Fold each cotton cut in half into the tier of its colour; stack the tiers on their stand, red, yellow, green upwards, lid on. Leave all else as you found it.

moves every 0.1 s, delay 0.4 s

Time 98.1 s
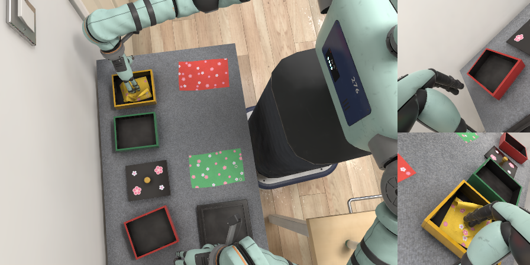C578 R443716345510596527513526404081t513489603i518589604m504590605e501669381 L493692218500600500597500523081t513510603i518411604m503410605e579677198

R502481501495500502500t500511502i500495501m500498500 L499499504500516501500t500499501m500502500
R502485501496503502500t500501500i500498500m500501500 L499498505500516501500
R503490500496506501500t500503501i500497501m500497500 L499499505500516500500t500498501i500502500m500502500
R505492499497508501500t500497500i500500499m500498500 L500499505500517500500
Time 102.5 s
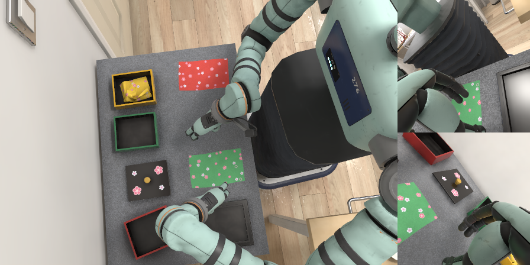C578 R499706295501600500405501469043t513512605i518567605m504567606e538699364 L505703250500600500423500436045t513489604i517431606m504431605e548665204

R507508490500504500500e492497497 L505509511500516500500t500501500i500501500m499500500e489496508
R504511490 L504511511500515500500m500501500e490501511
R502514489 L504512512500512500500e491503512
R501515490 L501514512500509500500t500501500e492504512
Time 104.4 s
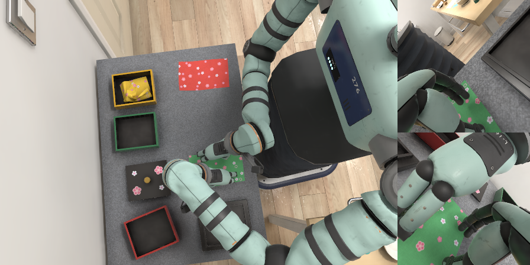C578 R506719280501600500401501487041t513512605i518566605m504566606e538697354 L509718263500600500401500487041t513487604i517434606m504434605e537665215

R500503500 L502505500
R500504501 L502506501
R500504501 L501506501
L501503500
R501499501
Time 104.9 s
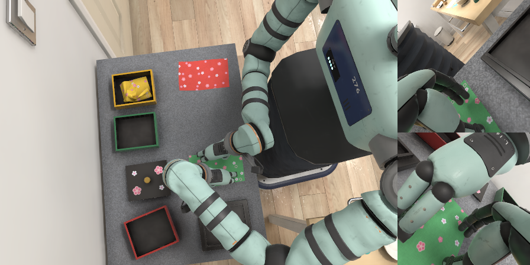C578 R505720280501600500401501487041t513512605i518566605m504566606e538697354 L509720263501600500401501487041t513487604i517434606m504434605e538666215

hold
hold
hold
R501499501 L500499501
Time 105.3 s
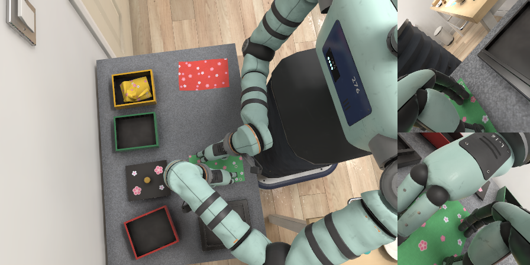C578 R505721280501600500401501487041t513512605i518566605m504566606e538697354 L509722262501600500401501487041t513487604i517434606m504434605e538668216

R501500501 L500500501
R501501501 L501500501
L501500501
R500500500 L501501500
R500501500
L501500501
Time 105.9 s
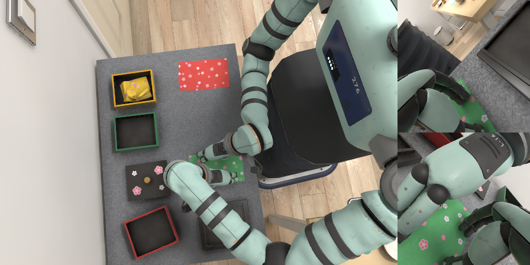C578 R505722280501600500401501487041t513512605i518566605m504566605e538697355 L509722263500600500401501487041t513487604i517434606m504434605e539668216

Lt500499500
hold
Lm499499500
hold
Rm500501500
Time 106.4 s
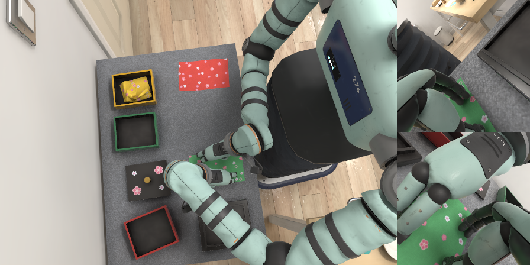C578 R505722280500600500401500487041t513512605i518566605m504566605e537697355 L509722263501600500401501487041t513488604i518435605m503434605e538668216

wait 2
Rt500503500i500498500m500499500 Lt500497500i500502500m501500500
Rt500508499i500495500m500498500 Lt500493500i500505500m501502500
Rt501513498i500492499m500496499 Lt500489499i500507499m500504500
Rt501513498i500491499m500495500 Lt500489499i500508499
Rt501510498i500490498m500495499 Lt501489498i500509498m500505499
Rt499493501i500501500m500501501 L501500500t501494499
R502501501t499491502i500502501m500501501 Li500502500m500503500
Ri500504501 Lt500503500i500498501
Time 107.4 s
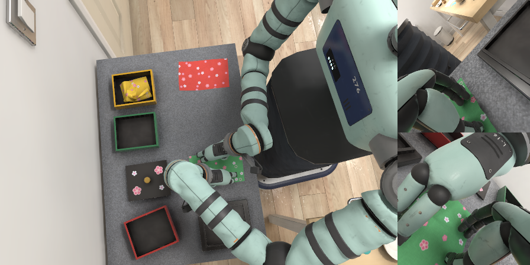C578 R505722280500600500401500487030t513521604i518564605m504563604e537697355 L509722263501600500401501487033t513483604i518437605m503436605e538668216

Rt500497501i500502501m500499501 Lt500505501i500496501m500500501
R500501501m500498501 L500500500t500506501i500496501
Rt500501500m500500501 Lt500503501i500497501m500501501
R501500501t500506499i500497500m500499500
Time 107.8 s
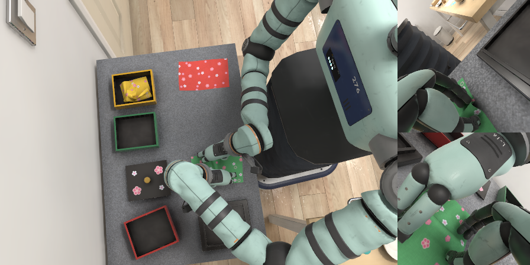C578 R505722280500600500401500487029t513520604i518560605m504562605e538697355 L509722263500600500401500487021t513476603i518444604m503440604e539668216

Rt501511498i500494499m500497499 Li500498501
R500501501t501512498i500493499m500496499 Lt499502501
Rt501511497i500492498m500495499 Lt500499500i500501500m500501500
Rt500506498 Lt500494499i500503499m500503499
Rt500501500i500495499 Lt501489498i500506499m500504499
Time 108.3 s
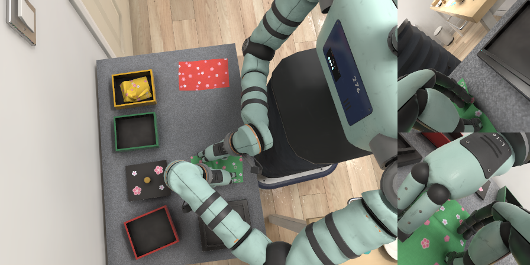C578 R505722280500600500401500487029t513520604i518561605m504562605e538697355 L509722263501600501401501487026t513480604i518442605m503440605e539668216

Rt499497501i500499500 Lt500491498
Rt499495502i500502501 L501500501t501493499i500503500
R502500501t499495502m500500501 Lt500496499
Ri500503501 Lt500501500
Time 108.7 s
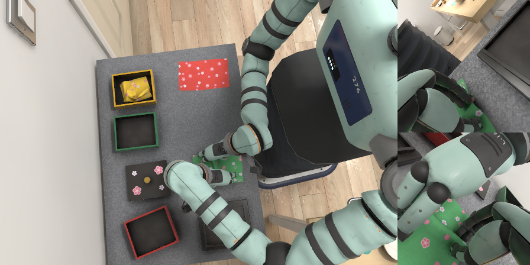C578 R505722280500600500401500487011t514532602i518554604m504558604e537697355 L509722262501600500401501487026t513479604i518443605m503440605e539668216

R501501500t500497501 Li500499500
Lt500503501
Li500498501m500500501
R501500501 L501500501t500502501
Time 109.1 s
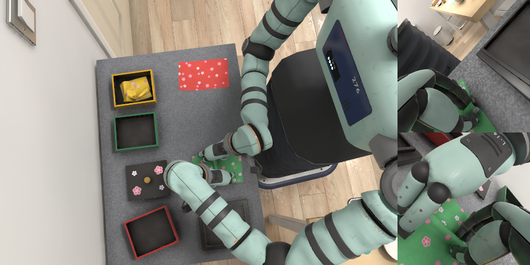C578 R505722280500600500401500487014t513529603i518553604m504558604e538697355 L509722262500600500401500487014t513472603i518447604m503444604e539668216

Rt500497501
hold
hold
R501501500
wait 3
R501500501t500497500m500499500 Lt500503500
Rt500498500i500499500m500496500 Lt500501500i500499500
Rt500501500i500501500m500500501 Lt500496500i500502500m500501500
Rt501507499i500498500m500498500 L500499501t501491498i500505499m500503499
Rt501512497i500495499m500497499 Lt501488497i500507498m500504499
Rt501512496i500493498m500496498 L501500500t501490497i500507498m500504499
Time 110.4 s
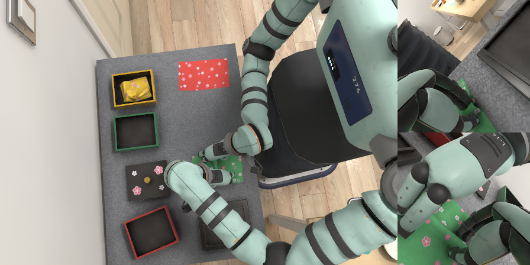C578 R505722280501600500401501487018t513526604i518555605m504558605e538697355 L509722263500600500401501487015t513474604i518448605m504444605e539668216

Rt501509497i500494498m500496499 Lm500503499
Rm500497499 Lt500496499m500503500
Rm500498500 Li499504499
Ri499495499 L500500501t500497499i499503499
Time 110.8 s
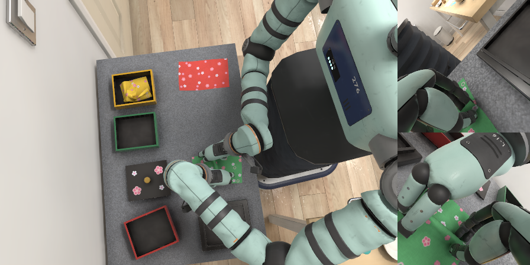C578 R505722280500600500401500487008t513533603i518552604m504557605e538698355 L509722263501600500401501487003t514466602i518453604m504447604e538668216

R500500500 Lt500498500i500502500
Rt501505499m500499500 Lt500500501i500501500
Lt500502501i500500501m500500501
Ri500495498m500499500 Lt500497499i500503499m500501500
Rt501506498i500494499m500498500 Lt500495498i500504499m500502500
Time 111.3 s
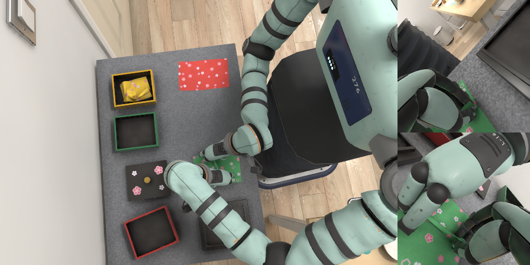C578 R505722280501600500401501487003t513536602i518551604m504553604e538698355 L509722262500600500401500487001t513465602i517454604m503450604e539668216

R501500501 Lt501492497i500506498m500503499
Rt500507497i500494499 L501500500
Ri500493498m500499500
Rm500499500 L500500500t501492497i499506498m500501500
Lm500501500
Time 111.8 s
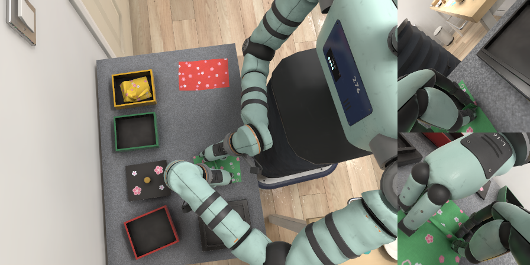C578 R505722280501600500401501487002t514536603i517550604m504551604e538697355 L509722263501600500401501487000t513465603i518454604m504451604e539668216

hold
Lm500501500
hold
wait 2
R501499500 L501498501
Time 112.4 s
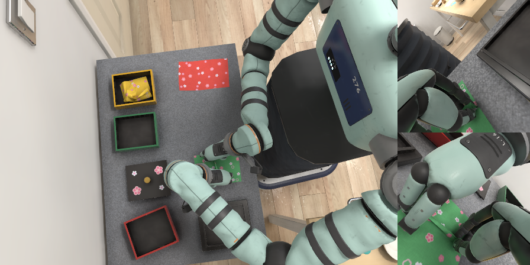C578 R505722280501600500401501487000t513538602i518549604m504550604e538697355 L509722262501600500401501487000t513465603i517454604m503453604e539668216

R501497500 L501496501
R501493500 L500493501i500507497
R501489501499500501500t501505498 L501489501499500500500
R501486501 L502487501
R501485501 L501486501
R501486501e499499495 L500485500
R501486500e495498496 L500485500
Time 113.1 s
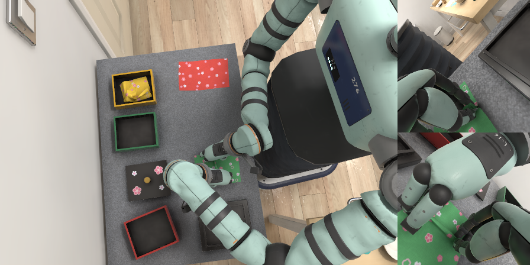C578 R505720280501600500401501487000t513538602i518549604m504550604e538698354 L509720263500600500401500487000t513465603i518454604m503453604e538667216

R500486500e495497495 L500486501
R501485501e497497495 L500486500
R501485501e497497495 L501485500
R501486501e497497494 L501486501
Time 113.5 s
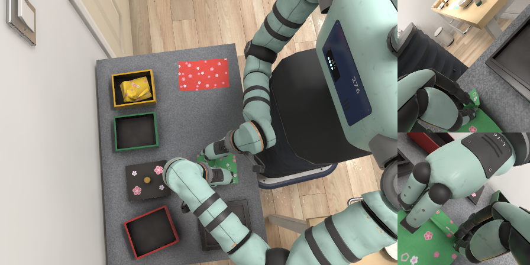C578 R505715280500600499401500487000t513538602i518549604m504550604e539698353 L509714262500600499401500487000t513465603i518455604m503453604e537663214

R501486501e497497495 L501486501
R501486501e497497494 L501486501
R500486500e498497494 L501485501
R500486500e498497493 L501486501
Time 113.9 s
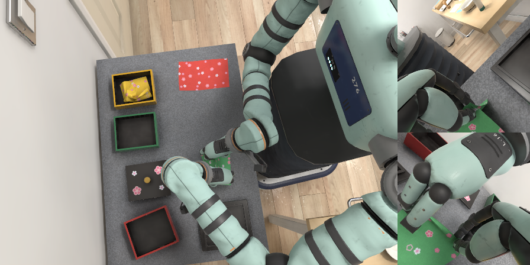C578 R505708280500600499401500487000t513538602i518549604m504550604e538697351 L509708262500600499401500487000t513465603i518455604m503453604e535658212

R501487501e498497494 L501487501
R501489501e498498495 L501489501
R501492501e497498497 L501492501
R501495501e496498499 L500495502
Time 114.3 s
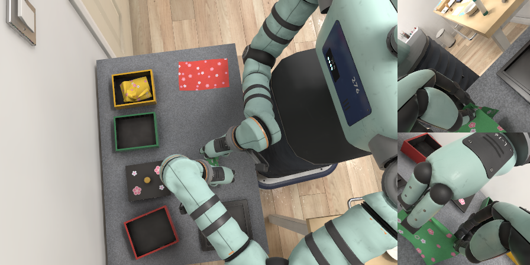C578 R505703280500600499401500487000t513538602i518549604m504550604e537696348 L509703262500600499401500487000t513465603i518455604m503453604e534654211

Re496498500 L500496502
hold
hold
hold
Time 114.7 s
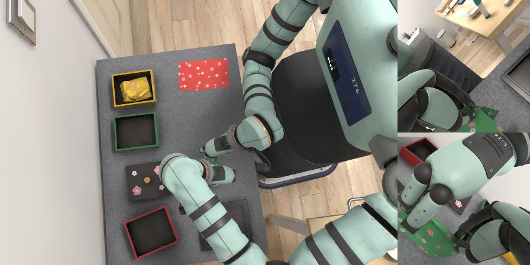C578 R505699280500600499401500487000t513538602i518549604m504550604e537695346 L509699262500600499401500487000t513465603i518455604m503453604e533651210

R499498501500499500500 L501499501500498500500
R497497501500497500500e487496505 L500499501500497500500
R495497502500494501500e478494510 L498498502500495500500
R493497503500492500500e474492513 L496498503500492500500
R490497503500491500500e473489515 L496498504500490500500
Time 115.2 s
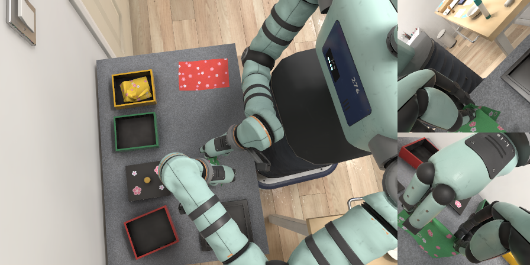C578 R505699280500600499401500487000t513538602i518549604m504550604e537694346 L509698263501600499401500487000t513465603i518455604m503453604e533651210

R488497503500490500500e472487516 L496497504500489500500
R489496503500489500500 L495498504500489500500
R489496503500489500500 L494498504501489500500
R488497502500489500500e482490514 L493498504501489501500
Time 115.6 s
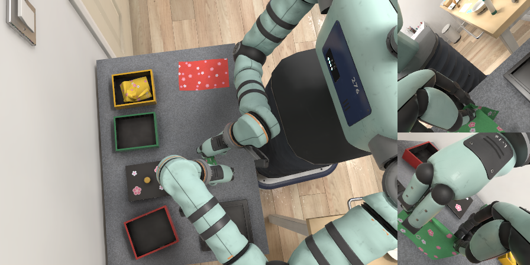C578 R502698280500600500403500477000t513538602i518549604m504550604e526691351 L508698263501600500403501477000t513465603i518455604m503453604e533651210

R488497502499489500500e484490514 L493498505500490501500
R488497502499489500500 L493497505499490500500
R487497502500489500500 L492497505500489500500
R487498501500489500500 L492497505500489500500
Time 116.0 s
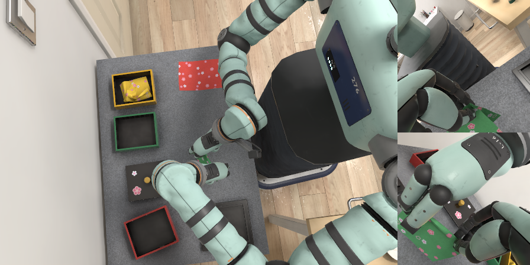C578 R497697281499600500407499463000t513538602i518549604m504550604e518687356 L505698265501600500407501462000t513465603i518455604m503453604e534652209

R487498501499490500500 L492498504500489500500
R487498501500490500500 L493498505500490501500
R487498501500489500500 L493499505500490501500
R487498501499490499500 L492498504500490500500
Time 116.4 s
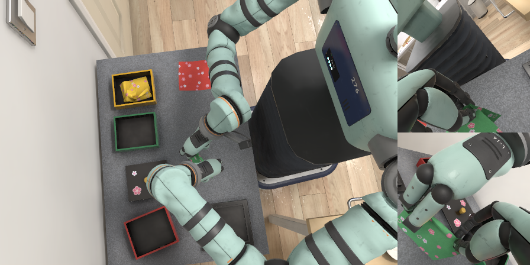C578 R491697282499600500415499448000t513538602i518548604m504550604e511682362 L501697267501600500415501447000t512465603i518455604m503453604e534653210

R486498500499490500500 L491498504500490500500i499506498
R486499500500490500500 L491498505500490501500t502492497
R486499500500490500500 L491498505500489501500
R486498500500490500500 L490498504500490500500
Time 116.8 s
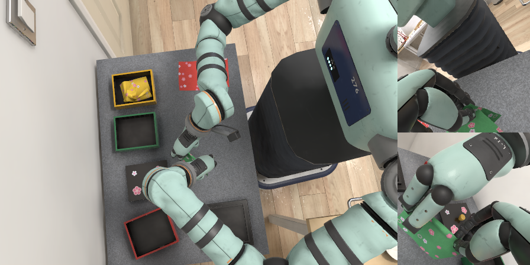C578 R485697282499600500425499434000t513538602i518548604m504550604e507678367 L498697269500600500425501434000t512465603i518455604m503453604e534654211

R486498500500490500500 L489499504500490500500m500501499
R486499499499491500500 L489499504500490500500
R485499498499491500500 L488499504500491501500
R484498498500490500500 L487499504500491501500m500501500
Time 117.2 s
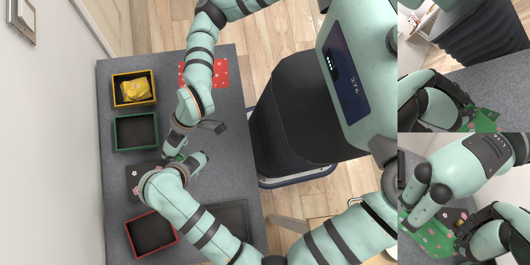C578 R478697281500600500436500423000t512538602i518548604m504550604e503674370 L493697271500600500436500423000t512465603i518455604m503453604e533655212

R484499499500490501500 L486499503500490501500
R484499499500491501500 L486498503500490500500
R484498499500491500500 L486498503500490500500
R484497499499491500500 L485498504500491501500i499507497
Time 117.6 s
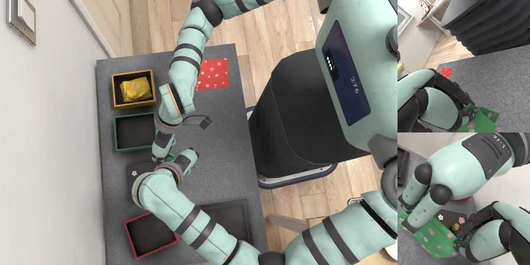C578 R471697281500600499448500414000t512538602i518548604m504550604e501671370 L487697273501600500448501414000t512465603i518455604m503454603e532655213

R484497498499491500500 L485498504500491501500
R484498498500491500500 L486498504500490501500
R485498497500491501500 L486498503500490501500
R486498497500491501500 L486498502500491501500
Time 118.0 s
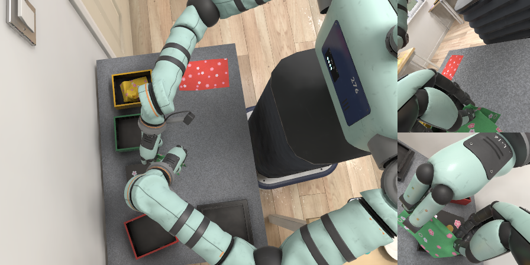C578 R464697280500600500462500408000t512538602i518548604m504550604e498667368 L480697274501600500462501407000t512465603i518455604m503454604e530655216

R486498498500491500500 L487498503500491500500
R486498499500491500500 L487498504500491500500
R486499499500491501500 L487499505500491501500
R487498499500491501500 L488499505500491501500
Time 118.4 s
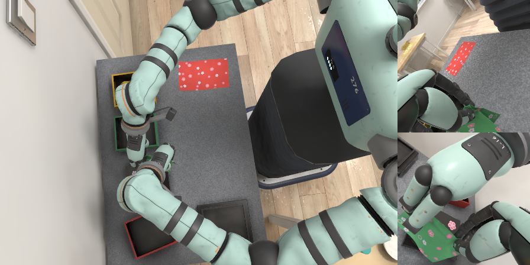C578 R456697279500600499475499403000t512538601i518548604m504550604e496664364 L473697275500600500476501403000t511465603i517455604m503454604e528655219

R488498499500491500500 L489499503500491501500
R489501498500491500500 L489502503500491501500
R489505498500491501500 L489505503500490500500
R490508499500491501500 L490508504500491500500
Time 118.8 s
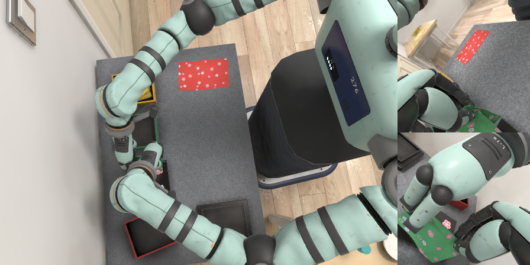C578 R448697278500600500492500400000t512538601i518548604m504550604e495658356 L466697277500600501492501400000t511465603i517455604m503454604e526654223

R492510500500493501500 L491510505500492501500
R496510504500496501500e507472465 L494510507
R500509509e504488485 L497510509
R502509512e500501500 L500509510
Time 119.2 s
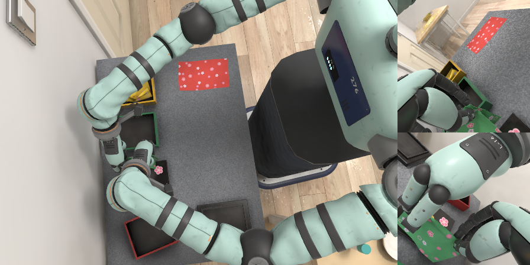C578 R443698277501600499504499400000t512538601i518548604m504550604e495653348 L461699278501600501504501400000t511465602i517455604m503454604e525654225

R501509514e498510509 L501509512
R502508515e497517517 L501509513
R503508515e497517519 L501508513
R503506515e498513516 L501506514
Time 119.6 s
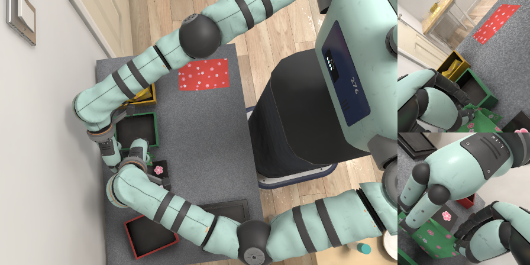C578 R440704277500600499512499401000t512538601i518548604m504550604e497644336 L457704281500600501511501401000t511465602i517455604m503454604e524656229

R503504514e498510513 L500505513
R502502514e498506510 L500503513
R500502515e499505509 L501502513
R500501516 L501502514
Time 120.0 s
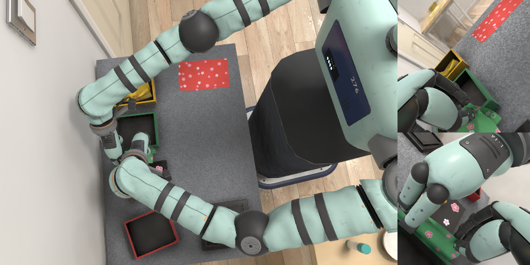C578 R439708283500600499512499401000t512538601i518548604m504550604e496650343 L457709286500600501511501401000t511465602i517455604m503454604e524658234

R500501516 L500502514
R501500514 L500500514
R501499513 L501499512
R501498509 L501498509
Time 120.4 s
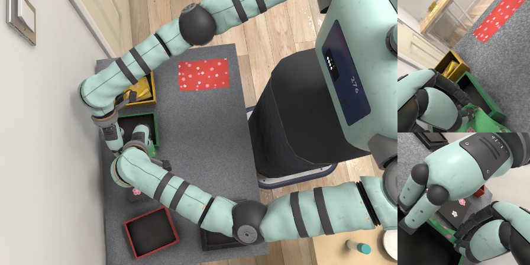C578 R439711289500600499512499401000t512538601i518548604m504550604e495655350 L457711292500600501511501401000t511465602i517455604m503454604e523659239

R501498506 L501498505
hold
hold
hold
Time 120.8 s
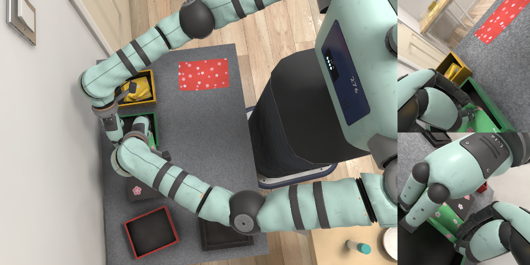C578 R438712295500600499511499401000t512538601i518548604m504550604e495658356 L456712298500600501511501401000t511465602i517455604m503454604e521659244

hold
hold
hold
hold
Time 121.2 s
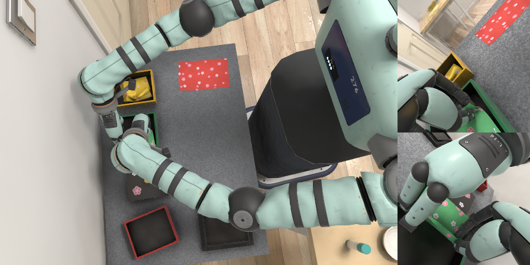C578 R438712296500600499511499401000t512538601i518548604m504550604e495658357 L456712300500600501511501401000t511465602i517455604m503454604e521658245

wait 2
R502498502 L501498501
R502498503 L501499502
R502499505 L501499504
R502499508 L501498505
R502499510501500500500 L500498506
R502500511 L500499507499499500500
R502500511 L500499507
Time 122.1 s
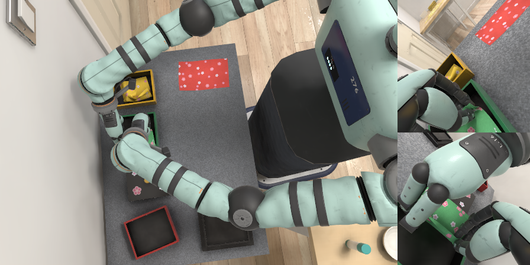C578 R438712297500600499511499401000t512538601i518548604m504550604e495658357 L456713301500600501511501401000t511465602i517455604m503454604e521658245

R501500511 L500499507500500500500
R501500510 L501499507
R501499508 L501499506
R501499505 L501498503
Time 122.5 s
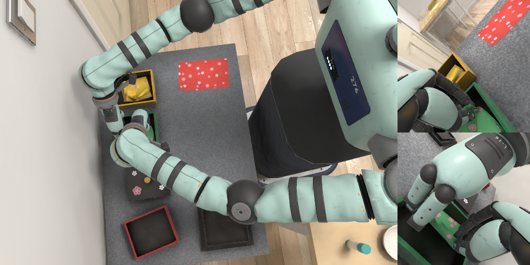C578 R438713302500600500511500401000t512538601i518548604m504550604e495660362 L455713304500600500512500401000t511465602i517455604m503454604e520657249

R502499503 L501498502
R502498502
hold
hold
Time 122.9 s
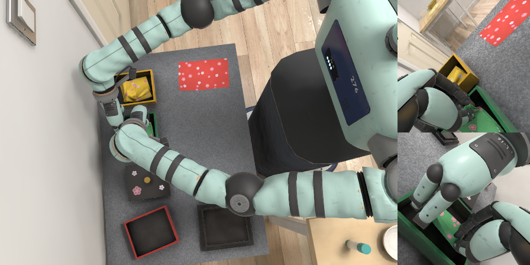C578 R437713305500600500511500401000t512538601i518548604m504550604e495661364 L454713306500600500512500401000t511465602i517455604m503454604e520657252

hold
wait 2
R502497499 L503497498
hold
R503498500 L503498499
